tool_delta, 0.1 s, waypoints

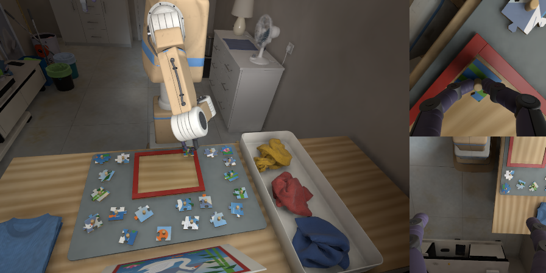R -390 189 858, 0 100 0, 19 0 -98, 126, tips 0 -74 146, 0 74 147. L -5 735 698, 0 100 0, 83 0 -56, 7, tips 0 12 146, 0 -11 146. Base. Camera 805, 7 68 73, 100 -10 0

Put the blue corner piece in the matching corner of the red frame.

R500500500500500500500 L500500512500500500493t500492497i500512495 B500500500
